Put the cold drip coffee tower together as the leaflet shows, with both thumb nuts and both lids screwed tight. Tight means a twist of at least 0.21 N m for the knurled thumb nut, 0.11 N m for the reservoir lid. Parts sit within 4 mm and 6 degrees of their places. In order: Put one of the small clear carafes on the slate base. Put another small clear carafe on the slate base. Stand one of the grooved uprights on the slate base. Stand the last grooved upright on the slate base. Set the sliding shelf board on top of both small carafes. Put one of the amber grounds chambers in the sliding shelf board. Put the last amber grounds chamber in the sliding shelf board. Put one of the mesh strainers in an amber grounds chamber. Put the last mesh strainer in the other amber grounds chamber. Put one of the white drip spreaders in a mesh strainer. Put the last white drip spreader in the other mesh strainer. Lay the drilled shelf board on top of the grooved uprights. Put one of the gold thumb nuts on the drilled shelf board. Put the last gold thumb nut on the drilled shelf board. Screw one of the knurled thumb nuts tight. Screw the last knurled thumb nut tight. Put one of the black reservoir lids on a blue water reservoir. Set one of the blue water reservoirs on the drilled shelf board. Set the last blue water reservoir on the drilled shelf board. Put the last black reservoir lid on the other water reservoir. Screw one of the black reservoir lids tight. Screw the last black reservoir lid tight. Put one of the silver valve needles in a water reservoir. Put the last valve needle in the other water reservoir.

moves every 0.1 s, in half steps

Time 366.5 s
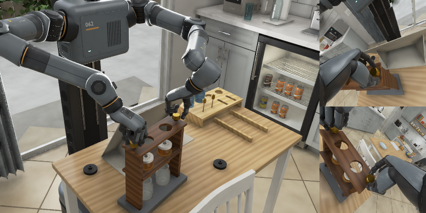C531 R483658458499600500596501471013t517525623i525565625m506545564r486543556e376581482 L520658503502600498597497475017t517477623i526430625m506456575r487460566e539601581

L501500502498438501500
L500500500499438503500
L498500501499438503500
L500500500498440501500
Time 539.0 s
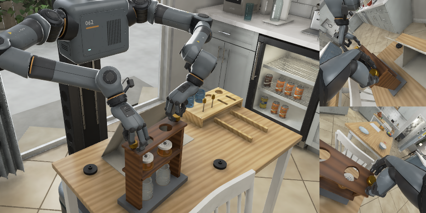C531 R484658460500600501574501433048t516514623i526579624m506579624r487541566e376593481 L520659503500600500582500557021t517473624i525437625m506436624r486457556e548602602

R498500501502440499500
R500500500502438499500
R500500500499438498500
R500500500499438498500
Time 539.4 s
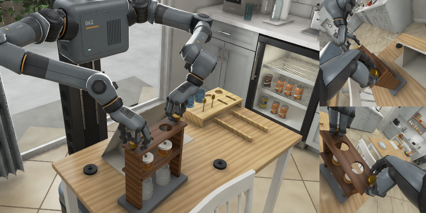C531 R483659460500600501596500473048t516514623i526579624m506579624r487541566e373589482 L520659503500600500582500557021t517473624i525437625m506436624r486457556e548602602

R497498499500438500500
R500498500501440502500
R501498502501438502500
R501500502500436500500
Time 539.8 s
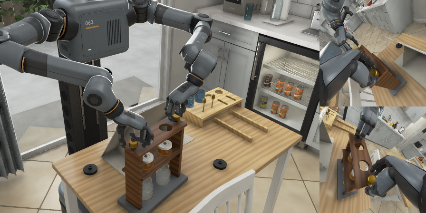C531 R483658460499600500598501518048t516514623i526579624m506579624r487541566e377588480 L520659503500600500582500557021t517473624i525437625m506436624r486457556e548602602

R499500503502438499500
R499500503502438499500e541518490
R498500501500438500500
R498500501500438500500
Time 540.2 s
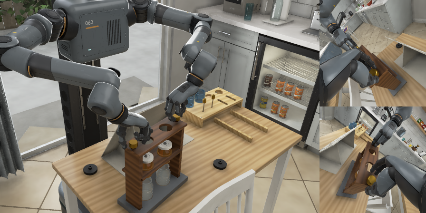C531 R483658460500600500580500560048t516514623i526579624m506579624r487541566e385592479 L520659503500600500582500557021t517473624i525437625m506436624r486457556e549602602

R498500501501438502500
R499500498501438502500
R499500498500438500500
R499500498498438501500e564506501
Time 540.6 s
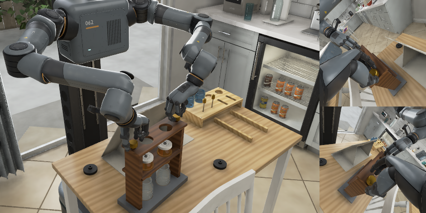C531 R482658460500600501544499590048t516514623i526579624m506579624r487541566e397597478 L520659503500600500582500557021t517473624i525437625m506436624r486457556e549602602

R499500498498438501500
R499500498499438503500
R499502498499438503500
R500500500498442501500
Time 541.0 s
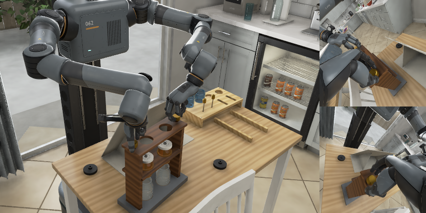C531 R482658460500600501499499600048t516514623i526579624m506579624r487541566e411598479 L520659503500600500582500557021t517473624i525437625m506436624r486457556e549603602

R500500500498460501500
hold
hold
hold
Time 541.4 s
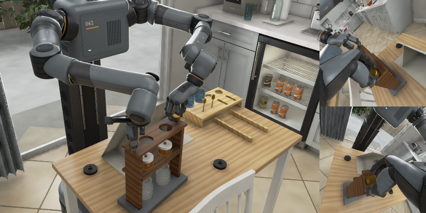C531 R482658460500600500487500599048t516514623i526579624m506579624r487541566e416598480 L520659503500600500582500557021t517473624i525437625m506436624r486457556e549603602

hold
R500500500t501504500i500497500m500497500
Rt501505500i500495500m500495500e502492499
Rt500505500
Rt500504500i500496500m500495500
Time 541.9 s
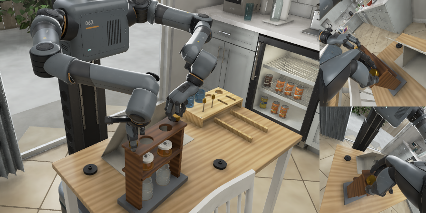C531 R482658460500600500487500599040t517518623i526574624m506575624r487541566e416597480 L520659503500600500582500557021t517473624i525437625m506436624r486457556e548602602

Rt500504500i500496500m500495500
Rt500504500i500496500m500495500
Rt500504500i500496500m500495500
Rt500504500i500496500m500495500
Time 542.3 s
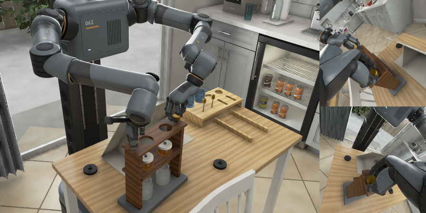C531 R482658460500600500487500599030t517523623i526570624m506569624r487541566e416597480 L520659503500600500582500557021t517473624i525437625m506436624r486457556e548602602

Rt500504500i500496500m500495500
Rt500504500i500496500m500495500
Rt500499500i500496500m500501500 Lt503475492i499514494
Ri500496500m500501500
Rt500505499i500499500m500497499
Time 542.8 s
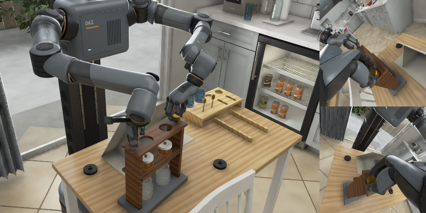C531 R482658460500600500487500599025t517524624i525565625m506566625r487541566e416597480 L520659503500600500582500557021t517473624i525437624m506436624r486457556e548602602

Rt501512498i500497499m500494498r500500498
R500500500500504500500t501511498r500500497
R500500500500522500500t501511497i500496498m500494498
R501500502500540500500t501511497r500500497
R501500502500548500500i500495499r500500497
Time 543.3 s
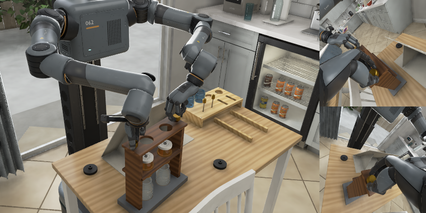C531 R482658460499600500502500600023t516526623i525565624m506565625r487541563e412598479 L520659503500600500582500557021t517473624i525437624m506436624r486457556e548602602

R500500500500552500500
R500500500500550500500t501512498m500493498r500500497e445492494
R501500502500550500500t502513497i500494498
R501500502502550499500t502515496i499493498m500492497r500501497
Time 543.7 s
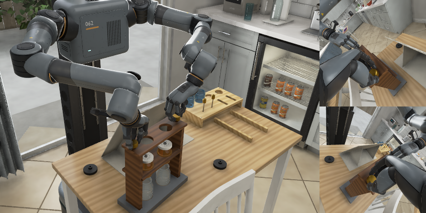C531 R482658460499600500539501592022t516526623i525565624m506565625r487541559e401597478 L520659503500600500582500557021t517473624i525437624m506436624r486457556e549603602

R500500500501550497500t502516496
R500500500499550498500m500492497
R500500500500550500500t502515496r500501499e450482503
R501500502500550500500
